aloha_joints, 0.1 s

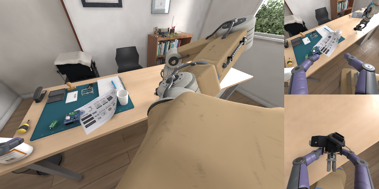R joints 58 128 -82 134 -61 -18 -93, 97 -615 73, 5 -33 -94, -98 -18 1, 45, tips 0 -30 146, 0 31 146. L joints 142 22 -126 115 -1 13 -147, 375 -49 329, 14 -81 -58, -99 -17 -2, 67, tips 0 42 145, 0 -42 146. Torso joints 395. Camera 60 -80 531, 27 -69 -67, -93 -36 0
[2.486, 0.376, -2.204, 2.003, -0.021, 0.226, -2.574, 0.53, 0.000, 0.042, 0.145, 0.000, -0.042, 0.146, 1.016, 2.235, -1.423, 2.338, -1.060, -0.314, -1.617, 0.35, 0.000, -0.030, 0.146, 0.000, 0.031, 0.146, 0.395]

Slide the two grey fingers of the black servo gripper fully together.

[2.486, 0.377, -2.204, 2.004, -0.021, 0.226, -2.574, 0.54, 0.000, 0.042, 0.146, 0.000, -0.042, 0.146, 1.018, 2.149, -1.494, 2.287, -1.006, -0.434, -1.616, 0.24, 0.000, 0.004, 0.131, 0.000, -0.017, 0.122, 0.395]
